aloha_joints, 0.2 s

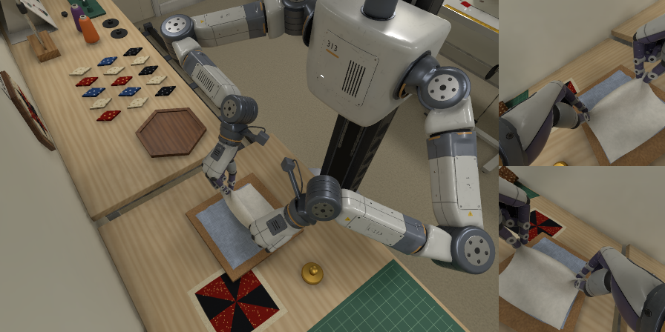R joints 80 37 -92 121 -137 73 -84, 503 -34 91, -2 24 -97, 100 -1 -2, 0, tips 14 36 125, 17 51 125, 6 45 63, -10 43 56, -22 42 51. L joints 46 45 -49 118 50 -74 48, 522 120 93, -8 -24 -97, -97 24 2, 0, tips 15 -37 126, 18 -52 126, 6 -45 63, -10 -43 56, -22 -42 51. Torso joints 668. Base. Camera 776 359 859, -39 -44 -81, -75 67 0
[0.804, 0.782, -0.848, 2.054, 0.876, -1.293, 0.839, 0.00, 0.015, -0.037, 0.126, 0.018, -0.052, 0.126, 0.006, -0.045, 0.063, -0.010, -0.043, 0.056, -0.022, -0.042, 0.051, 1.399, 0.639, -1.613, 2.104, -2.399, 1.276, -1.463, 0.00, 0.014, 0.036, 0.125, 0.017, 0.051, 0.125, 0.006, 0.045, 0.063, -0.010, 0.043, 0.056, -0.022, 0.042, 0.051, 0.668, 0.000, 0.000, 0.000]

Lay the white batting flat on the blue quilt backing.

[0.751, 0.801, -0.845, 2.072, 0.789, -1.195, 0.835, 0.00, 0.017, -0.057, 0.119, 0.020, -0.033, 0.118, 0.006, -0.045, 0.063, -0.011, -0.043, 0.056, -0.021, -0.042, 0.051, 1.366, 0.648, -1.638, 2.125, -2.542, 1.265, -1.420, 0.00, 0.016, 0.055, 0.119, 0.020, 0.035, 0.119, 0.006, 0.045, 0.063, -0.011, 0.043, 0.056, -0.021, 0.042, 0.051, 0.668, 0.000, 0.000, 0.000]
